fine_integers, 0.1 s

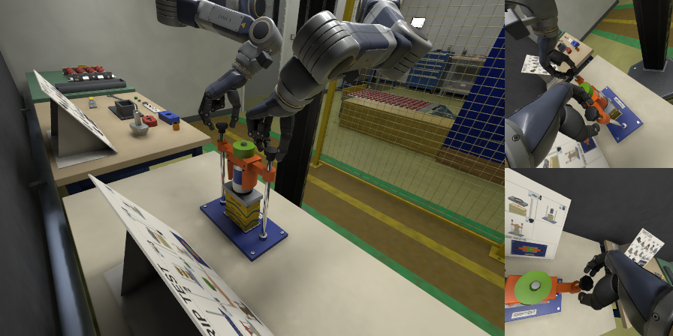R 479 -104 290, 0 1 -100, 58 -81 -1, 41, tips 14 18 124, 24 74 125, 6 74 125, -10 41 59, -22 41 53. L 563 67 289, 0 0 -100, 58 81 0, 40, tips 15 -19 124, 24 -74 125, 6 -75 126, -10 -41 59, -22 -40 53. Base. Camera 1007 198 517, -80 -31 -51, -39 92 5
47911,-10418,28999,-29856,-9576,19,4050,1402,1849,12450,2413,7357,12546,639,7442,12531,-993,4137,5883,-2189,4051,5327,56299,6689,28921,9569,29912,-20,4016,1501,-1934,12416,2396,-7443,12505,563,-7456,12584,-1018,-4117,5887,-2226,-4016,5321,0,0,0

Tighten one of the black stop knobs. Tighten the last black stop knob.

47861,-10429,29009,-29746,-9906,40,4141,1462,1852,12451,2411,7411,12543,636,7521,12541,-993,4085,6387,-2182,4045,5614,56254,6691,28930,9242,30023,-18,4131,1505,-1841,12416,2397,-7526,12514,559,-7523,12580,-1026,-3996,6327,-2125,-3957,5722,4,-12,1
